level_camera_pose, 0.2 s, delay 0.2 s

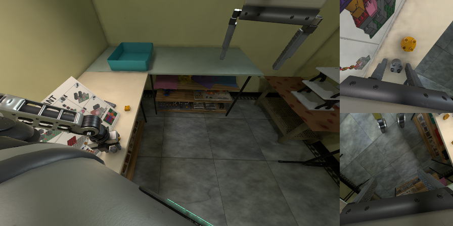R 193 125 279, 0 100 0, -91 0 42, 110. L -283 547 226, 0 100 0, 97 0 24, 50. Base. Head 25 50. Camera 1344, 0 77 64, 100 0 0
R548531320500600500409500542110 L429637306500600500597500524050 B500500500 E500500

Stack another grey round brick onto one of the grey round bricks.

L429637306500600500597500524000
